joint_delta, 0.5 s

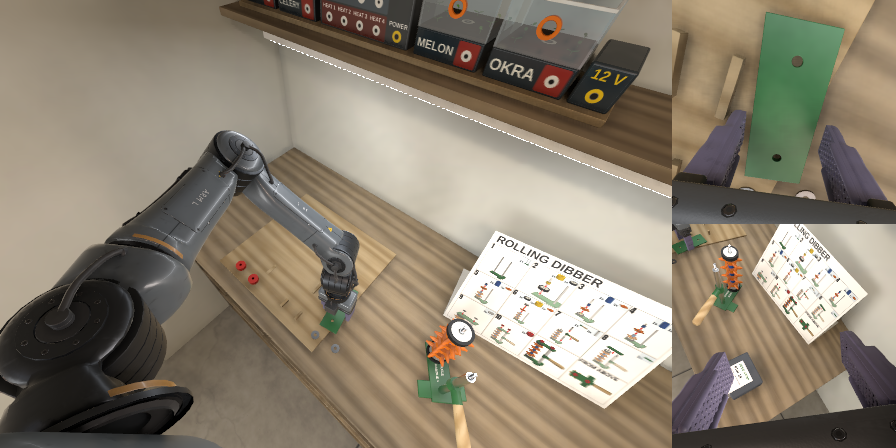R joints 145 64 -132 81 -64 55 -150, 542 -398 553, 30 66 -69, 94 -10 32, 94. L joints 79 55 -123 106 -50 -17 -14, 365 318 31, 0 0 -100, 49 -87 0, 65. Torso joints 673. Base. Camera 200 63 839, 32 52 -79, 85 -53 0

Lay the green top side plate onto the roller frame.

L487493499485513498493500 B500500500
